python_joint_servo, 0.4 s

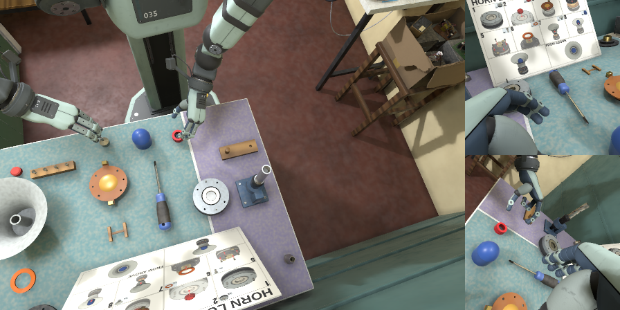R joints 156 2 -54 132 -64 -30 -79, 344 -283 204, 0 0 -100, 50 87 0, 81, tips 13 -10 103, 18 89 104, 3 89 105, -11 90 102. L joints 129 -4 38 137 12 53 33, 364 -60 97, -2 -62 -78, -100 4 -1, 52, tips 12 -7 105, 20 -72 105, 6 -72 105, -9 -33 55. Torso joints 680. Base. Camera 713 -120 807, -28 22 -93, 38 92 10
right.servo_j([2.719, 0.034, -0.945, 2.301, -1.120, -0.518, -1.377])
right.gripper.move(0.081)
right.move_thumb(0.013, -0.010, 0.103)
right.move_index(0.018, 0.089, 0.104)
right.move_middle(0.003, 0.089, 0.105)
right.move_ring(-0.011, 0.090, 0.102)
left.servo_j([2.248, -0.065, 0.669, 2.394, 0.207, 0.917, 0.578])
left.gripper.move(0.052)
left.move_thumb(0.012, -0.007, 0.105)
left.move_index(0.020, -0.072, 0.105)
left.move_middle(0.006, -0.072, 0.105)
left.move_ring(-0.009, -0.033, 0.055)
torso.move(0.680)
base.move(0.000, 0.000, 0.000)

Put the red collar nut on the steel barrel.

right.servo_j([2.710, 0.041, -0.955, 2.317, -1.118, -0.527, -1.426])
left.servo_j([2.218, -0.116, 0.679, 2.396, 0.260, 0.978, 0.686])
left.move_middle(0.006, -0.071, 0.105)
